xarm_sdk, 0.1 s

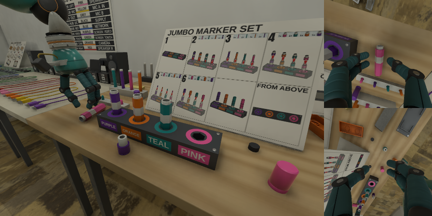R 504 -74 242, 0 0 -100, -76 -65 0, 39, tips 0 -29 145, 12 28 146, -12 28 146. L 306 474 54, 5 -10 -99, -41 90 -11, 40, tips 0 29 145, 12 -28 146, -12 -27 146. Base. Head 40 25. Camera 174 59 205, 70 58 -42, 64 -77 0
right.set_servo_cartesian([503.8, -73.6, 242.2, 180.0, -0.3, -49.2])
right.set_gripper_position(264)
right.move_thumb(0.0, -28.6, 145.4)
right.move_index(11.5, 27.5, 146.3)
right.move_middle(-11.5, 27.8, 146.3)
left.set_servo_cartesian([305.9, 474.1, 54.1, -173.4, 0.2, -155.3])
left.set_gripper_position(266)
left.move_thumb(0.0, 29.1, 145.2)
left.move_index(11.5, -27.9, 146.1)
left.move_middle(-11.5, -27.2, 146.2)
base.move(0.0, 0.0, 0.0)
head.move(39.9, 24.6)

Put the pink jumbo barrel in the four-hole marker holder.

right.set_servo_cartesian([503.7, -73.5, 242.2, 180.0, -0.3, -49.2])
right.set_gripper_position(266)
right.move_thumb(0.0, -28.2, 145.3)
right.move_index(11.5, 27.1, 146.2)
right.move_middle(-11.5, 28.0, 146.2)
left.set_servo_cartesian([306.1, 475.5, 47.1, -173.4, 0.2, -155.4])
left.set_gripper_position(267)
left.move_thumb(0.0, 29.2, 145.2)
left.move_index(11.5, -28.0, 146.1)
left.move_middle(-11.5, -27.2, 146.3)
base.move(0.0, 0.1, 0.0)
head.move(39.8, 24.6)
